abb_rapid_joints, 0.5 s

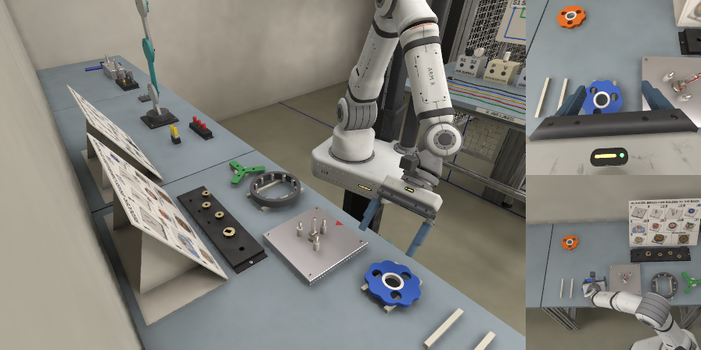R joints -47 19 119 -74 36 -66, 518 306 124, 70 -8 -71, -11 -99 0, 95. Torso joints 455. Camera 1033 436 619, -61 -55 -56, -65 76 -4
MoveAbsJ [-47.0,19.0,118.8,-73.6,36.2,-66.1], vmax, fine, tool0;
g_MoveTo 95.2;
Set_torso [455.0];

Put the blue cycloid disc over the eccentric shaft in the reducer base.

MoveAbsJ [-49.2,29.6,114.8,-80.8,36.4,-54.2], vmax, fine, tool0;
g_MoveTo 110.0;
